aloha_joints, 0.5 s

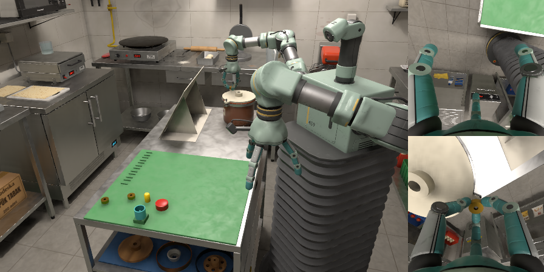R joints 56 125 -72 82 -100 98 -150, 85 -738 161, 0 0 -100, -19 -98 0, 23, tips 0 -19 147, 17 10 146, -17 10 146. L joints 120 40 -96 90 -113 129 -85, 490 235 303, 0 0 -100, 0 -100 0, 142, tips 0 82 147, 71 -41 147, -71 -41 147. Torso joints 374. Base. Camera 905 842 779, -33 -82 -46, -92 39 -3
[2.100, 0.704, -1.681, 1.579, -1.975, 2.256, -1.484, 1.00, 0.000, 0.082, 0.147, 0.071, -0.041, 0.147, -0.071, -0.041, 0.147, 0.978, 2.178, -1.265, 1.432, -1.737, 1.708, -2.618, 0.16, 0.000, -0.019, 0.147, 0.017, 0.010, 0.146, -0.017, 0.010, 0.146, 0.374, 0.000, 0.000, 0.000]

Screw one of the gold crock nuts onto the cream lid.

[2.100, 0.704, -1.681, 1.579, -1.975, 2.256, -1.484, 1.00, 0.000, 0.082, 0.147, 0.071, -0.041, 0.147, -0.071, -0.041, 0.147, 1.037, 2.166, -1.260, 1.428, -1.812, 1.774, -1.583, 0.06, 0.000, -0.006, 0.141, 0.001, 0.000, 0.137, -0.002, 0.001, 0.138, 0.374, 0.000, 0.000, 0.000]
